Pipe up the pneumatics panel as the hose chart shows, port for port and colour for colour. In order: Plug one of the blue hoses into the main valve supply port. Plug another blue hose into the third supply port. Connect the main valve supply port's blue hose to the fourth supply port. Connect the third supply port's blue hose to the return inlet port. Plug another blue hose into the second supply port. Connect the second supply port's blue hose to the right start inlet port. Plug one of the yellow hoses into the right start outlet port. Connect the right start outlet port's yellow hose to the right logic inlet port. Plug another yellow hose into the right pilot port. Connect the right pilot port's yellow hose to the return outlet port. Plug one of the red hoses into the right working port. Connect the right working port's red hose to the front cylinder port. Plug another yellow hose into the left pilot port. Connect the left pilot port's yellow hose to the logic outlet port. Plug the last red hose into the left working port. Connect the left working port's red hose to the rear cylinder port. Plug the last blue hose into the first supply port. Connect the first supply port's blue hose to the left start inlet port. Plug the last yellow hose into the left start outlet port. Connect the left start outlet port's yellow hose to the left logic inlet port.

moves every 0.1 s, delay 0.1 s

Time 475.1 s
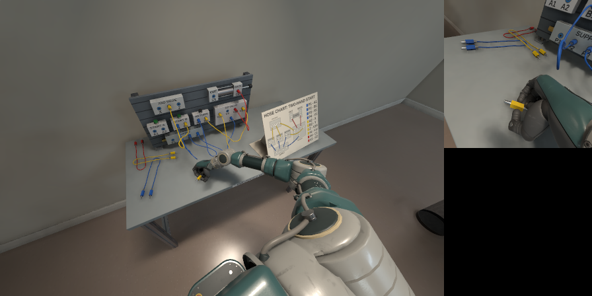C549 R470675346474590465420500559005t518532606i518560608m506543574r490540566l479540559e569606308 E468548

Rt500504498i501496497m500500498r500500498l500500499
Rt501508496i502492495m500500497r500500497l500500497
Rt501510496i502491495m500500497
Ri501490496m500500497r500500497
Rt500510496i501491496m500500497r500500497l501500498
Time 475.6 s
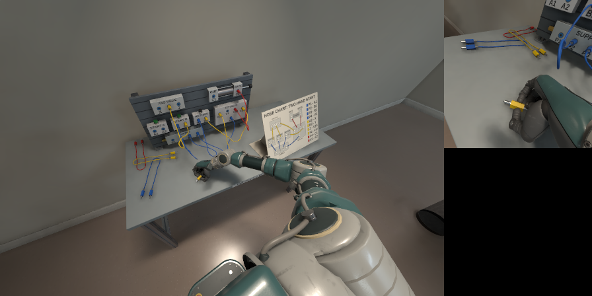C549 R470675346474590465419500559002t518533605i519558606m506543570r490540563l479540556e569606308 E468548

Rm500500497l501501498
Rm500500497r500500497l500501498
hold
R500497496500501499500m500500497r500500497l500500498
R502487493499504499500
